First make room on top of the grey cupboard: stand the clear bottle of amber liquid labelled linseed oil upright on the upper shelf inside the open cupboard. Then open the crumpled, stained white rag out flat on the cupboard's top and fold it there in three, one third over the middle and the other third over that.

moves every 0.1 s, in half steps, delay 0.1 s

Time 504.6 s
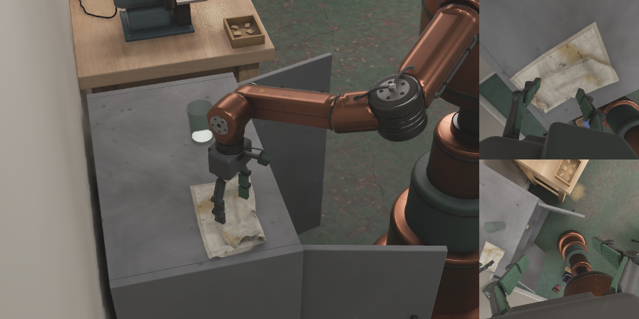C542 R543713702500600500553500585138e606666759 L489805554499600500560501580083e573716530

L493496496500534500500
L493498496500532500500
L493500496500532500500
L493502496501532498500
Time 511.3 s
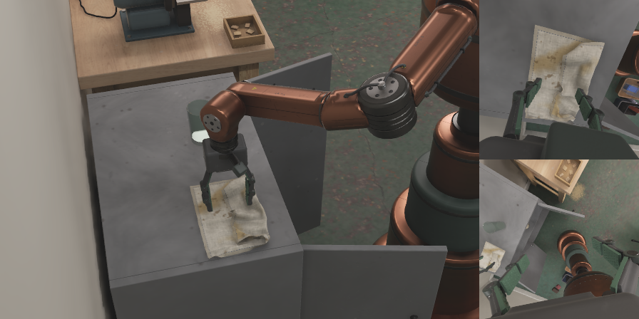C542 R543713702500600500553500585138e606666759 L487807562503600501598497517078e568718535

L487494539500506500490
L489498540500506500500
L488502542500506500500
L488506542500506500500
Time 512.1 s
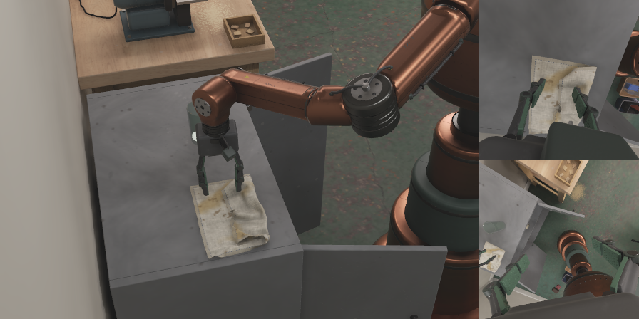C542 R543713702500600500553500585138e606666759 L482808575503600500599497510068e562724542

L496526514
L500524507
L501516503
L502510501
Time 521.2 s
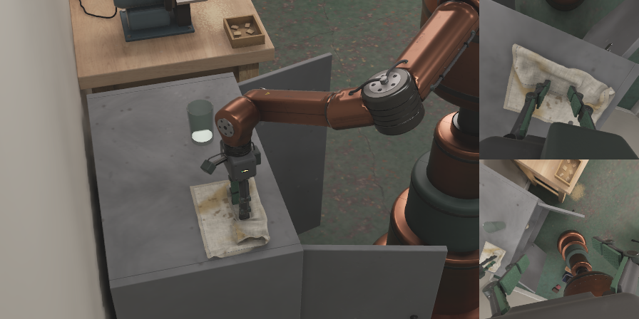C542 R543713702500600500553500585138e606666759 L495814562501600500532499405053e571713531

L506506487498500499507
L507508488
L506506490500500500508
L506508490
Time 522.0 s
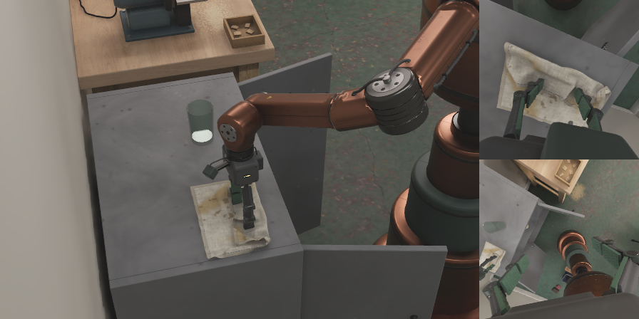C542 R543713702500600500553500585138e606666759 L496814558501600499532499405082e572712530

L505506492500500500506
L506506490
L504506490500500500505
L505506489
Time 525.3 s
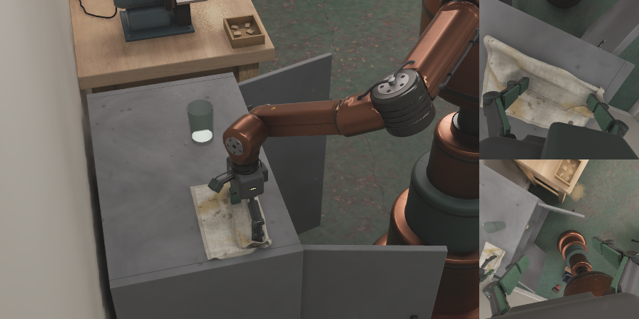C542 R543713702500600500553500585138e606666759 L498818552500600500539500408131e575712528

L495504518502464501500
L494504520502460501500
L493504522500458500500
L492504523500458500500
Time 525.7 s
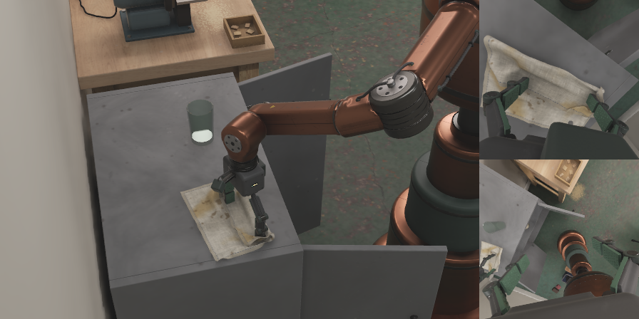C542 R543713702500600500553500585138e606666759 L497818555499600500556500417131e574714529

L491504522502458501500
L492504521502458501500
L492504521502458501500
L492504523502458501500
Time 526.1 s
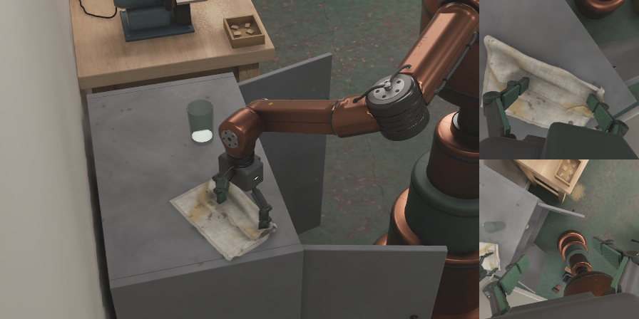C542 R543713702500600500553500585138e606666759 L495818558499600500575500434131e573717531

L493504522502458501500
L493504522502458501500
L493504522502458501500
L494504520502458501500
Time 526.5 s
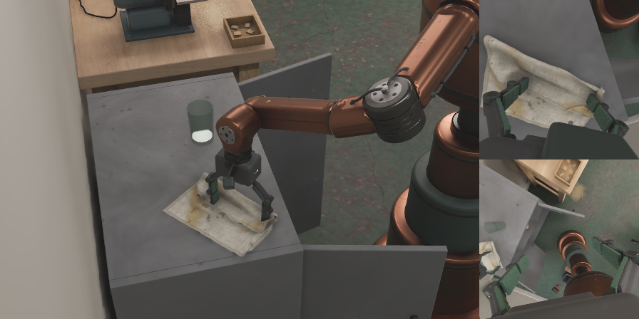C542 R543713702500600500553500585138e606666759 L493818562499600500589500455131e572720532

L494504520502458501500
L493504519502458501500
L493504519502458501500
L493504519499458502500
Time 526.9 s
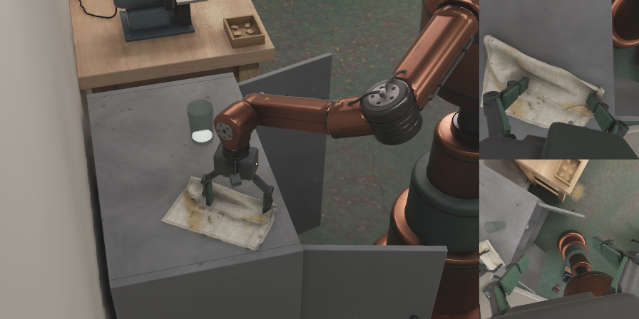C542 R543713702500600500553500585138e606666759 L492818565500600500598500479131e571722534

L491504518499458502500
L491504518500458500500
L490504515502458501500
L490504515501458503500
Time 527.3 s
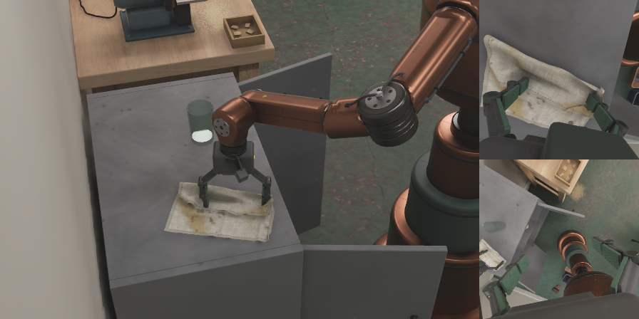C542 R543713702500600500553500585138e606666759 L491818568500600499600500504131e570725536

L489504514501458503500
L489504514501458503500
L489504514500458500500
L487504513500458500500
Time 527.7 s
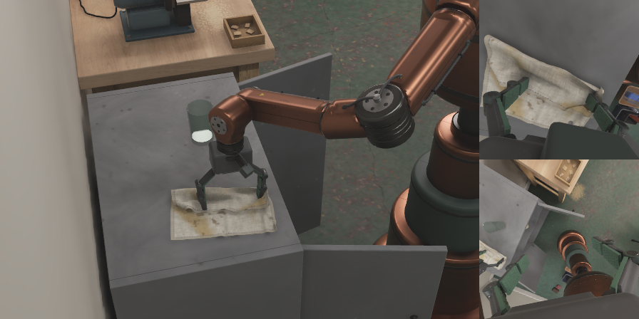C542 R543713702500600500553500585138e606666759 L489818570499600500596501529131e569728538

L487504513499458502500
L486504510499458502500
L487504509499458502500
L486504508501458503500
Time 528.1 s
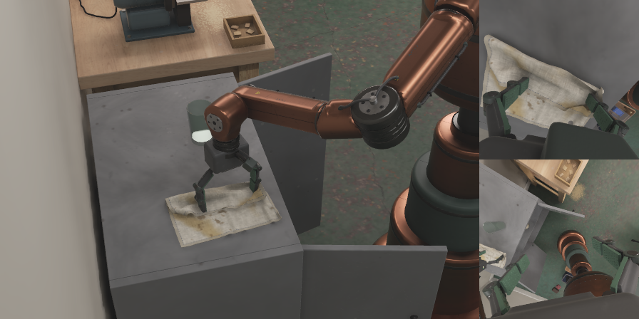C542 R543713702500600500553500585138e606666759 L486818572500600499584501554131e567730540

L486504508501458503500
L486504508499458502500
L485504505500458500500
L486504503500458500500
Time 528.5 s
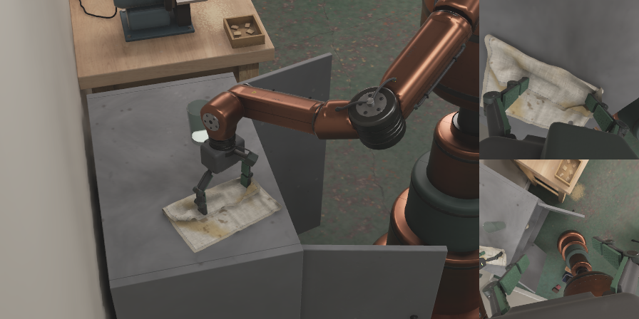C542 R543713702500600500553500585138e606666759 L484818573499600499570501571131e566733543

L486504503500458500500
L489504502499458502500
L490504501499458502500
L493504500499458502500
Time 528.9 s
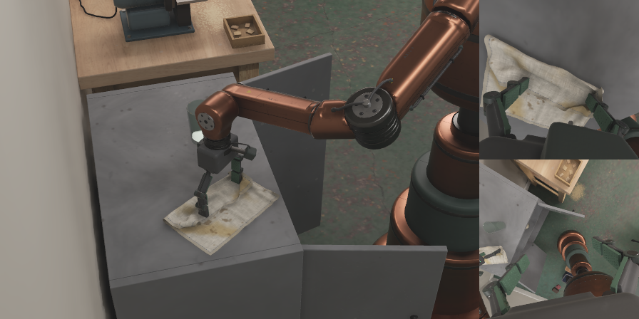C542 R543713702500600500553500585138e606666759 L481818573499600499547501588131e565735545

L494504498500458500500
L496506500500458500500
L497504498500458500500
L498504499498458499500
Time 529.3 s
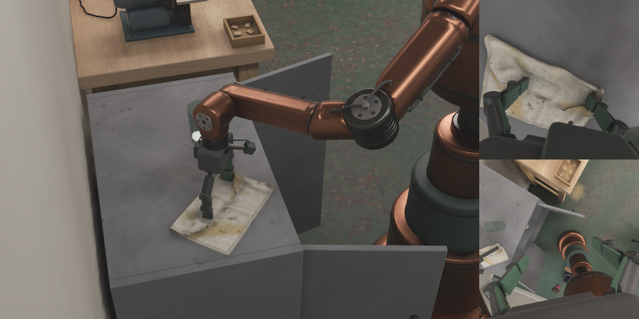C542 R543713702500600500553500585138e606666759 L480818573500600499527501596131e564737547

L499504497498458499500
L501506498499458502500
L502504497499458502500
L503504495500460500500
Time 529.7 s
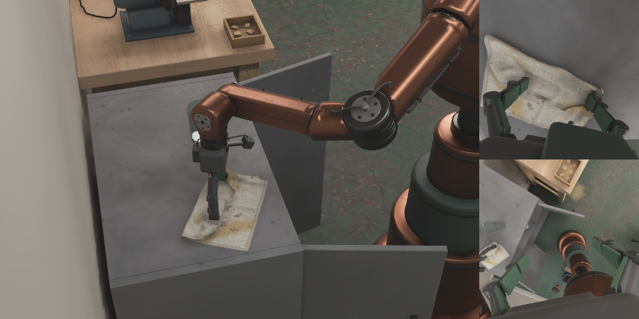C542 R543713702500600500553500585138e606666759 L480818573500600499502501600131e565739547

L504504493500462500500
L503506495500468500500
L505506496498476499500
L504506498498484499500
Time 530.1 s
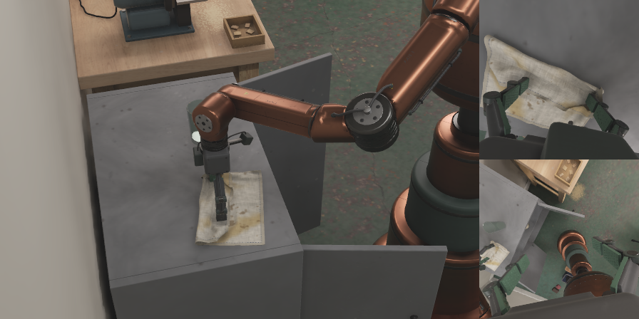C542 R543713702500600500553500585138e606666759 L480818572500600499481501598131e566740548

hold
hold
hold
hold
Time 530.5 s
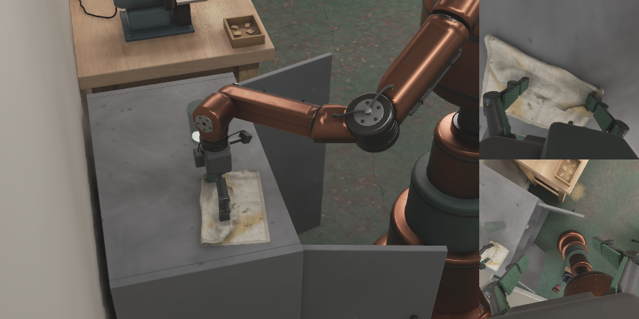C542 R543713702500600500553500585138e606666759 L480818571500600499476501597131e566740548

hold
L503504499
L506504499
L510504499500498500500
L516506501500496500500
L522506502498496499500
L526504504498494499500
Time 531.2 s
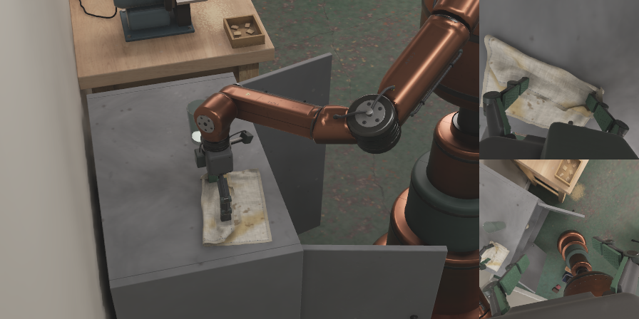C542 R543713702500600500553500585138e606666759 L482818571499600499475501597131e568740546

L529504502498494499500
L531506503498494499500
L532506501498494499500
L533504504500494500500
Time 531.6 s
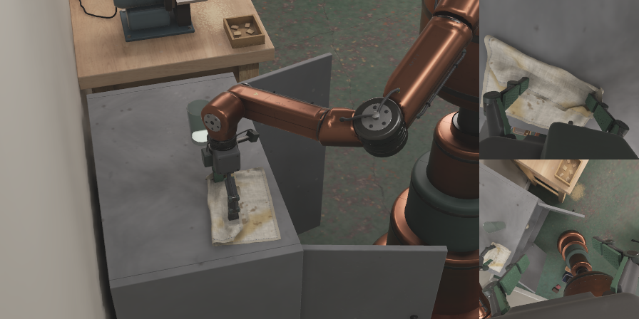C542 R543713702500600500553500585138e606666759 L486818572499600499471501596131e571741543

L534504503501494498500
L533506504499494497500
L531506503499494497500
L533506504498494499500
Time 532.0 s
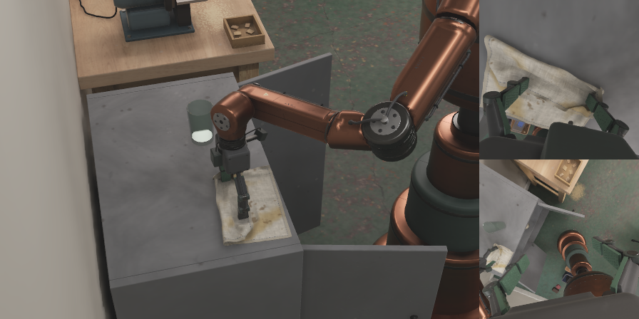C542 R543713702500600500553500585138e606666759 L491818573500600499468501595131e575741541

L534504503498494499500
L532506501498494499500
L528506501
L522506502501496498500
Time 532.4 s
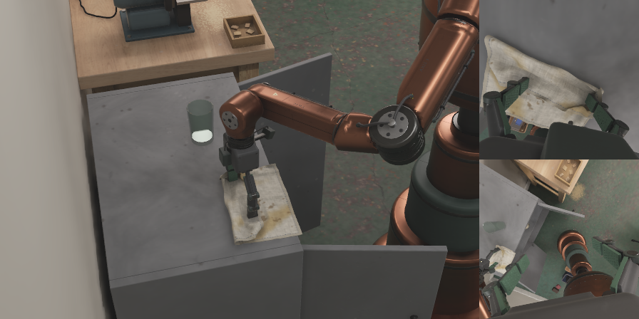C542 R543713702500600500553500585138e606666759 L496818573499600499464501593131e579742538

L518504502
hold
hold
hold
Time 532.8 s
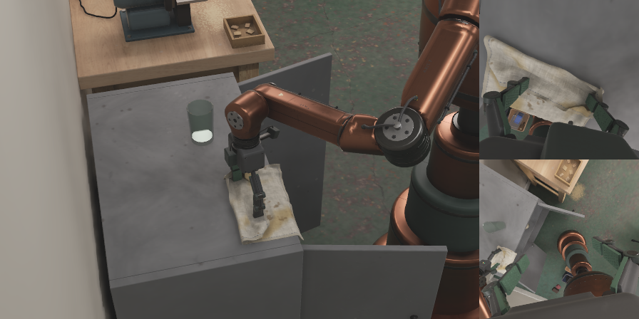C542 R543713702500600500553500585138e606666759 L498818573499600499463500593131e580742537

hold
L503506499498500499500
hold
hold
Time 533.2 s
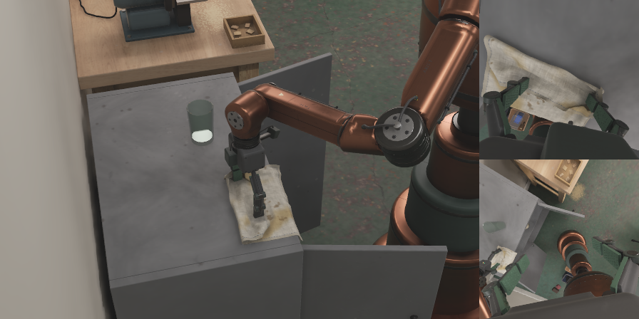C542 R543713702500600500553500585138e606666759 L498818573500600499463501593131e580742538

L504496500
L504484500
L502464501
L500448500498504499500
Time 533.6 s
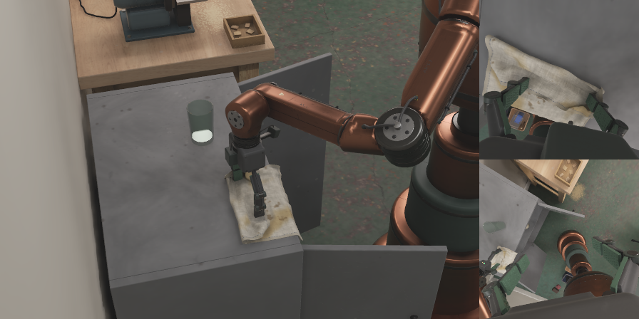C542 R543713702500600500553500585138e606666759 L499816573500600499463501593131e580741537

L502448501496514500500
L504456500493524500492
L509466501491532499500
L512470500489534498483
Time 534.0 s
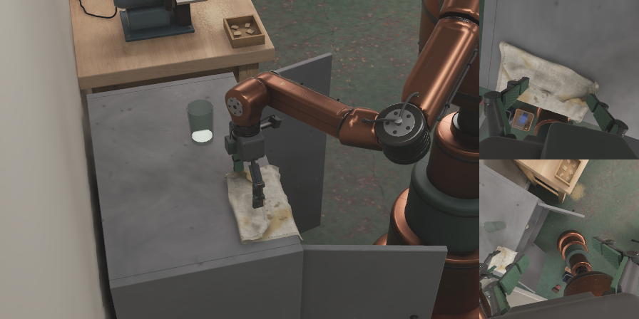C542 R543713702500600500553500585138e606666759 L499808573499600496472504596127e579736535

L514472500489536498500
L516474501490534501487
L519474500490534501500
L522478499491534499486
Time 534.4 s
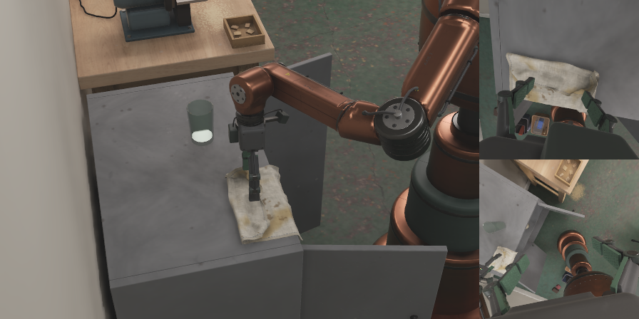C542 R543713702500600500553500585138e606666759 L502803573498599489496511599104e579731532

L522480499489536498500
L523484501489536498486
L523486501490534501500
L524488499491534499486
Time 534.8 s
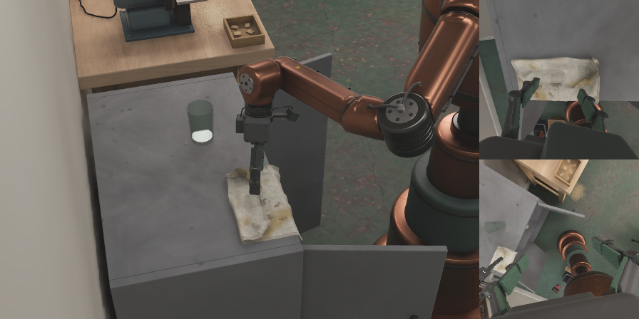C542 R543713702500600500553500585138e606666759 L505800573496599484515516597084e580726529

L524490499491534499500
L523492501488534500486
L523496501489534502500
L523498501488534504486
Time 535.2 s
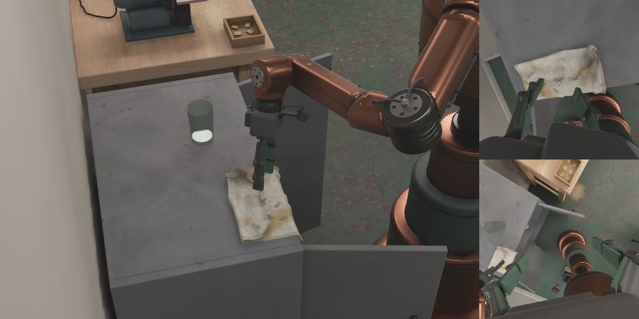C542 R543713702500600500553500585138e606666759 L509799573492597479535523591065e581721527

L524500499489532507500
L524500499486530510491
L525502497484530514500
L527504498484530514500
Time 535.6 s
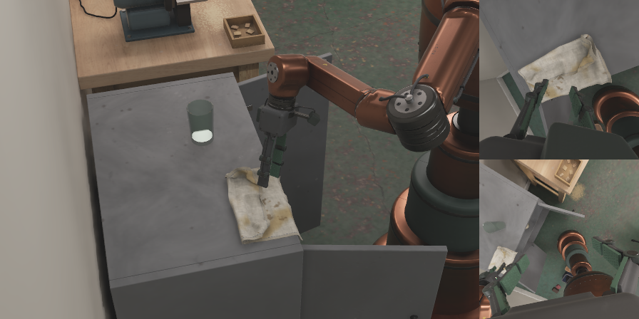C542 R543713702500600500553500585138e606666759 L514799573482595474550531580051e584718524

L527506498486530515500
L529508499486530515500
L531508500486530515500
L531508500485530516500
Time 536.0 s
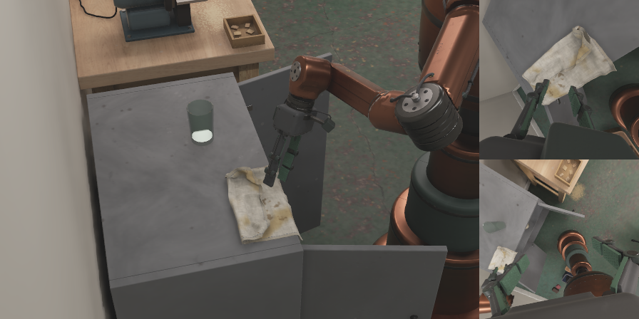C542 R543713702500600500553500585138e606666759 L518800573469590470561543566050e589716522

L531510500485528516500
L531512500486528515500
L529512502486530515500
L531512500486530515500
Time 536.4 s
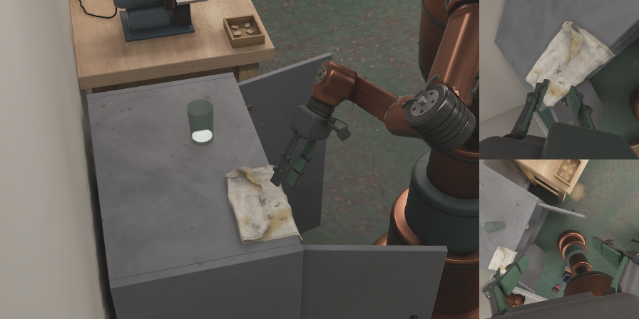C542 R543713702500600500553500585138e606666759 L524802573455584469567555550050e593716520

L531512500485528516500
L529514499485526519500
L529516499488524523500
L531518500488522526500
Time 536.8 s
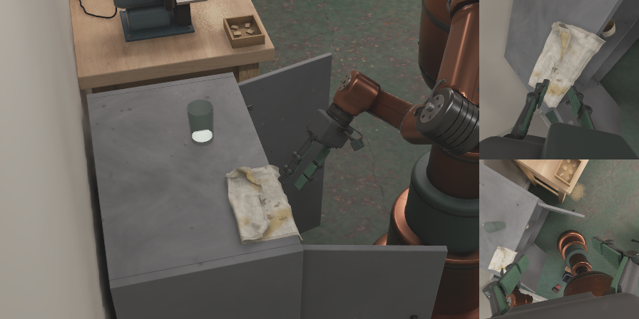C542 R543713702500600500553500585138e606666759 L529804573439574471567567531050e599718518

L532520501489520529500
L531522503491520530500
L527528503491520530500
L519532503491520530500
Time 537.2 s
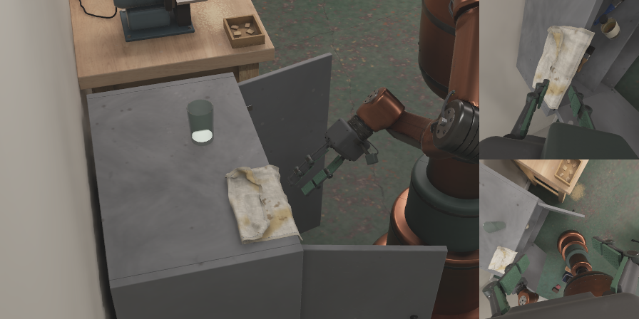C542 R543713702500600500553500585138e606666759 L534808573426562474558578520050e609725518

L502540501491516530500
L483544497492512528500
L462542493494506520500e498546522
L452534491497504512500
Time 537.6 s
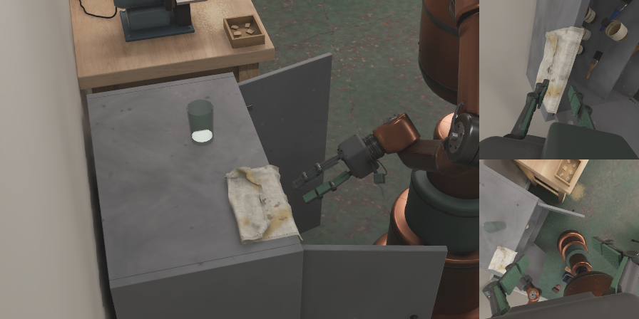C542 R543713702500600500553500585138e606666759 L534815573414546478545589511050e613734521

L454522490
L466512490499500502500
L481504493
hold
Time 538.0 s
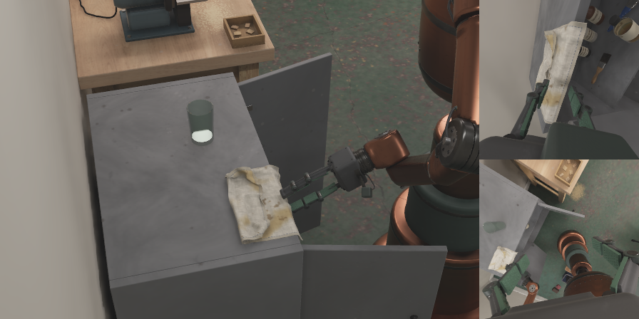C542 R543713702500600500553500585138e606666759 L526819571412542478541591509050e610736522

hold
hold
L498498499502500501500
L497496498
L495494497502502501500
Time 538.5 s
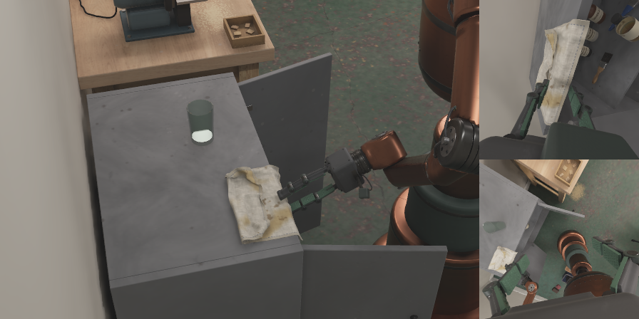C542 R543713702500600500553500585138e606666759 L525819571412542478541591510050e610736522

L494494498500502500494
L498492499
L504490500500500500488
L511486502
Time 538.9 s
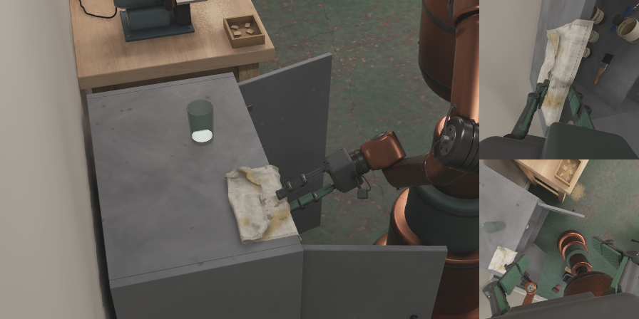C542 R543713702500600500553500585138e606666759 L525818570412542479541591510041e610734522

L514484504500500500494
L512484503501500498500
L508484503502500497494
L500484500502500494500
